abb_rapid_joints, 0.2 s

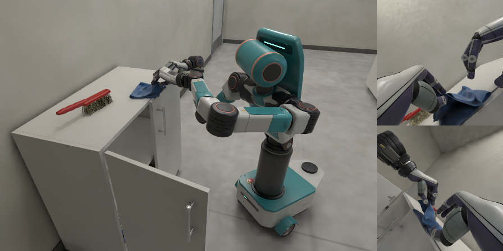R joints 36 31 69 134 89 -92 -13, 434 -418 847, 75 23 -61, 59 18 79, 35, tips 15 23 122, 21 72 123, 4 72 123, -12 72 119, -27 73 107. L joints 122 -6 -86 101 13 -55 87, 522 -362 868, 46 -61 -64, -39 51 -77, 0, tips 15 -38 123, 21 -54 121, 5 -51 120, -13 -48 119, -28 -55 107. Torso joints 58. Camera 910 729 1350, -39 -75 -54, -89 46 0
T_ROB_R: MoveAbsJ [36.3,31.4,69.3,133.7,89.1,-92.4,-12.7], vmax, fine, tool0;
T_ROB_R: g_MoveTo 34.5;
T_ROB_R: Set_thumb [15.1,22.8,122.4];
T_ROB_R: Set_index [20.6,72.2,123.3];
T_ROB_R: Set_middle [3.9,72.4,122.9];
T_ROB_R: Set_ring [-12.4,72.3,119.3];
T_ROB_R: Set_little [-26.6,72.8,107.3];
T_ROB_L: MoveAbsJ [122.3,-6.1,-86.5,101.3,13.2,-54.9,87.1], vmax, fine, tool0;
T_ROB_L: g_MoveTo 0.0;
T_ROB_L: Set_thumb [15.1,-37.8,122.7];
T_ROB_L: Set_index [21.3,-53.9,120.8];
T_ROB_L: Set_middle [4.7,-50.9,119.9];
T_ROB_L: Set_ring [-12.6,-48.0,119.4];
T_ROB_L: Set_little [-28.0,-54.8,106.7];
Set_torso [58.4];

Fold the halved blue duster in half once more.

T_ROB_R: MoveAbsJ [36.5,29.8,69.5,134.2,89.0,-91.7,-13.6], vmax, fine, tool0;
T_ROB_R: g_MoveTo 34.2;
T_ROB_R: Set_thumb [15.1,22.9,122.5];
T_ROB_R: Set_index [20.5,72.2,123.3];
T_ROB_R: Set_middle [3.9,72.6,122.9];
T_ROB_R: Set_little [-26.5,72.8,107.3];
T_ROB_L: Set_thumb [15.4,-39.6,121.6];
T_ROB_L: Set_index [21.2,-53.2,120.1];
T_ROB_L: Set_middle [4.8,-50.1,120.0];
T_ROB_L: Set_ring [-12.6,-48.7,119.4];
T_ROB_L: Set_little [-27.5,-54.1,106.9];
